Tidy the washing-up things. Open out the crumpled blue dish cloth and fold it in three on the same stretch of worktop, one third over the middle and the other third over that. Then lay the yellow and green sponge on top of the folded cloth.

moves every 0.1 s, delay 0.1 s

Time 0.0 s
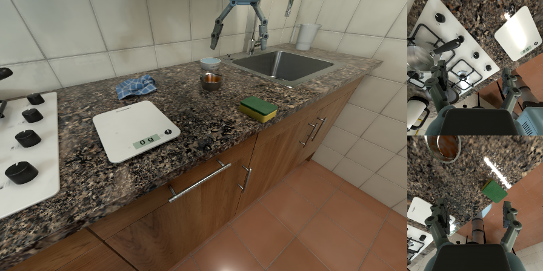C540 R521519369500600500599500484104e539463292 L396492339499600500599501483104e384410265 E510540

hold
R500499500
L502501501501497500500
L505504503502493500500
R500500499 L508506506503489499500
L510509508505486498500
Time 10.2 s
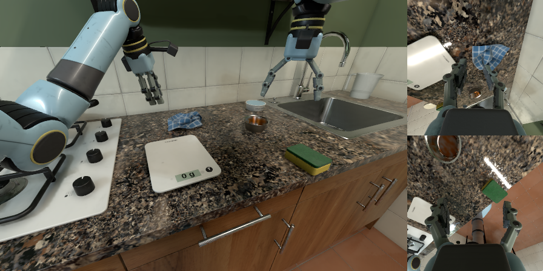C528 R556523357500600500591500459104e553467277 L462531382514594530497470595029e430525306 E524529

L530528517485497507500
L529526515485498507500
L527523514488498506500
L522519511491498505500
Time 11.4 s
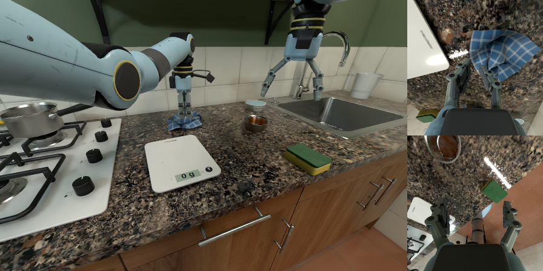C528 R556523357500600500591500459104e553468277 L480551393500600500486500599019e459504317 E524529

L498525503500487500500
L499522501501494500500
L500518500
L500511499
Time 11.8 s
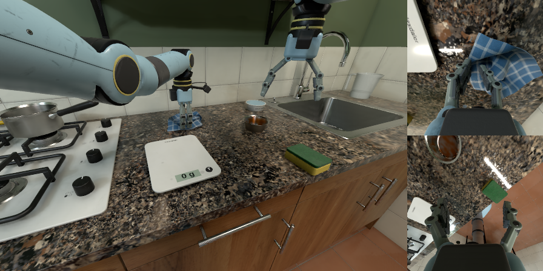C528 R556523357500600500591500459104e553468277 L479561394500600500465500594019e459503317 E524529

hold
hold
hold
L499503500500500500491
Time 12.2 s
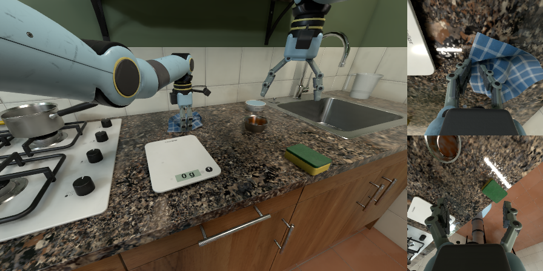C528 R556523357500600500591500459104e553468277 L479563395500600500465500594018e459504317 E524529

L499503501500500500491
L499503502500500500491
L499503502500500500495
L499502501
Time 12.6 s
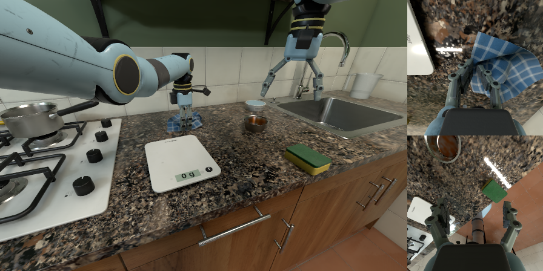C528 R556523357500600500591500459104e553468277 L479563395500600500464500593006e459502318 E524529

L498502501
L498502502
L499498501500501500500
L501482500503506499500
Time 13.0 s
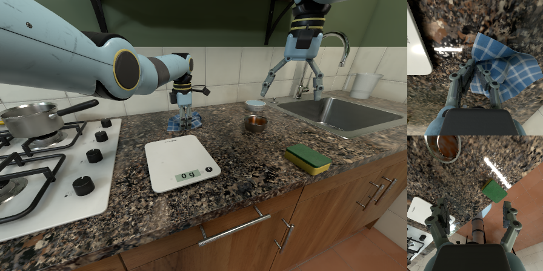C528 R556523357500600500591500459104e553468277 L479563396500600500464500593003e459501319 E524529

L503464499506512499500
L505458498507518500500
L507461499507524501500
L509465500507528502500
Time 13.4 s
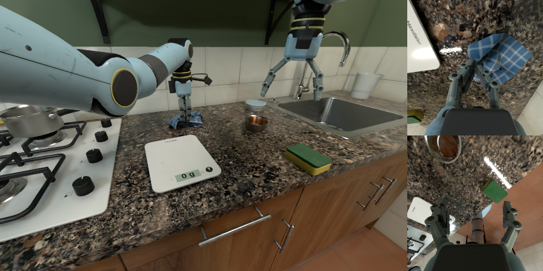C528 R556523357500600500591500459104e553468277 L480551396501600507480493598003e458508316 E524529

L511467501507530503500
L511468500508530503500
L511468499508530502500
L510470499507530503500
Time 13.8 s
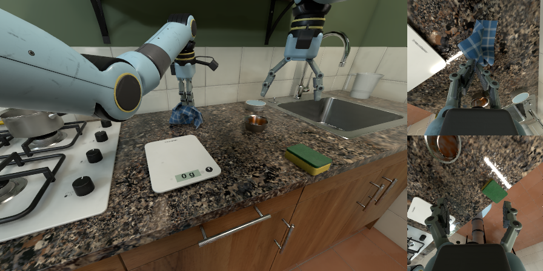C528 R556523357500600500591500459104e553468277 L485535396504598519529480594003e460509314 E524529

L509471500507530504500
L507475500506530505500
L506480500505530507500
L505482500505530508500
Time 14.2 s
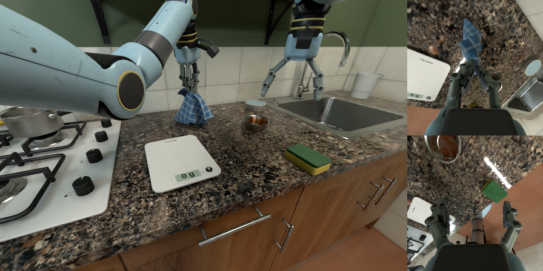C528 R556523357500600500591500459104e553468277 L488524396508596526564475573003e461508315 E524529

L504482500506530508500
L503482500506529508500
L504482500505529508500
L504482501505530508500
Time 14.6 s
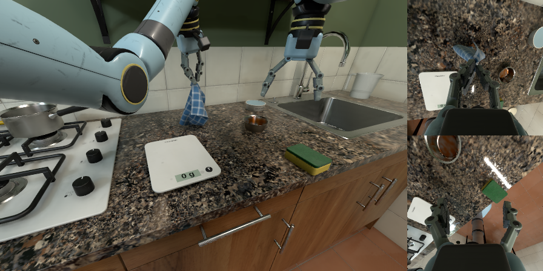C528 R556523357500600500591500459104e553468277 L490517396508595530592481535003e463506315 E524529

L504483500505528507500
L503488500503518505500
L501495500501507502500
hold
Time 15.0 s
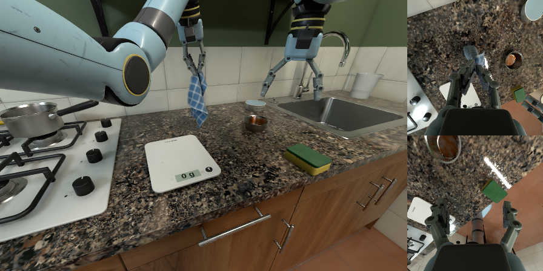C528 R556523357500600500591500459104e553468277 L492510396511594532599490497003e464503316 E524529

hold
hold
hold
hold
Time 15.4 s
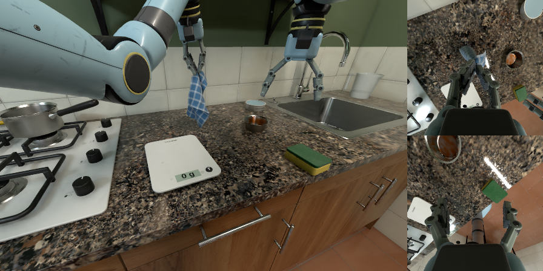C528 R556523357500600500591500459104e553468277 L492510396511594532599490496003e464502316 E524529

hold
hold
hold
hold
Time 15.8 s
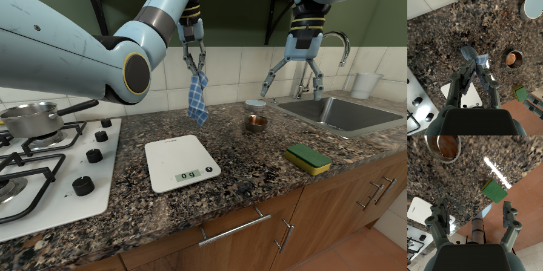C528 R556523357500600500591500459104e553468277 L492510396511594532599490496003e464502316 E524529

hold
hold
hold
hold
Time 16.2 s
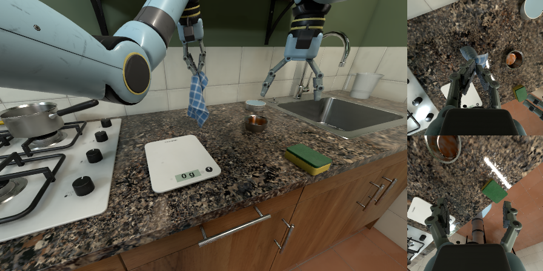C528 R556523357500600500591500459104e553468277 L492510396511594532599490496003e464502316 E524529

hold
hold
hold
hold
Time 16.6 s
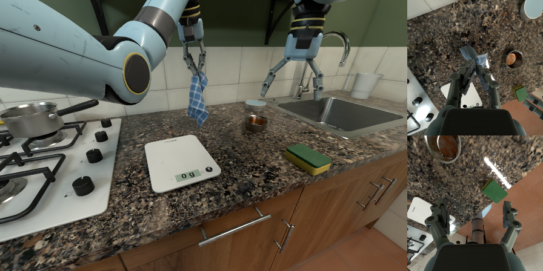C528 R556523357500600500591500459104e553468277 L492510396511594532599490496003e464502316 E524529

hold
hold
hold
hold
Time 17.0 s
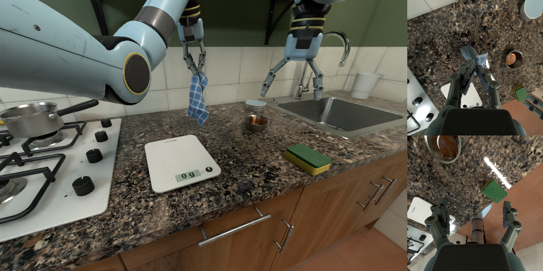C528 R556523357500600500591500459104e553468277 L492510396511594532599490496003e464502316 E524529

hold
hold
hold
hold
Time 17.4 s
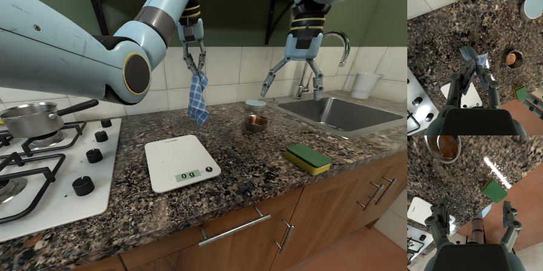C528 R556523357500600500591500459104e553468277 L492510396511594532599490496003e464502316 E524529

hold
hold
L495500504505510504500
L490500510510519508500
